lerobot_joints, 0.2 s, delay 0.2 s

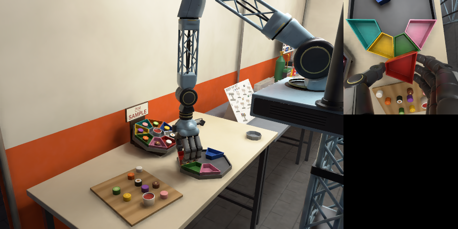R joints -19 52 2 128 -33 1 -104, 486 167 103, -3 1 -100, -92 40 3, 70, tips 0 -49 176, 30 44 178, 0 44 178, -30 45 178. Torso joints 750. Camera -190 1100 717, 59 -73 -34, -77 -64 1
{"j1.pos": -18.8, "j2.pos": 52.4, "j3.pos": 2.2, "j4.pos": 127.9, "j5.pos": -32.8, "j6.pos": 1.3, "j7.pos": -103.6, "grip.pos": 46, "thumb_x.pos": 0.0, "thumb_y.pos": -48.6, "thumb_z.pos": 175.6, "index_x.pos": 30.3, "index_y.pos": 44.4, "index_z.pos": 177.8, "middle_x.pos": 0.0, "middle_y.pos": 44.5, "middle_z.pos": 177.8, "ring_x.pos": -30.3, "ring_y.pos": 44.5, "ring_z.pos": 177.8, "t1.pos": 749.7}

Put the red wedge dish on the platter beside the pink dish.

{"j1.pos": -22.1, "j2.pos": 52.6, "j3.pos": -7.0, "j4.pos": 136.6, "j5.pos": -39.4, "j6.pos": -9.5, "j7.pos": -112.3, "grip.pos": 36, "thumb_x.pos": 0.0, "thumb_y.pos": -37.4, "thumb_z.pos": 174.0, "index_x.pos": 30.3, "index_y.pos": 37.8, "index_z.pos": 176.9, "middle_x.pos": 0.0, "middle_y.pos": 37.8, "middle_z.pos": 177.0, "ring_x.pos": -30.3, "ring_y.pos": 37.9, "ring_z.pos": 177.0, "t1.pos": 750.0}
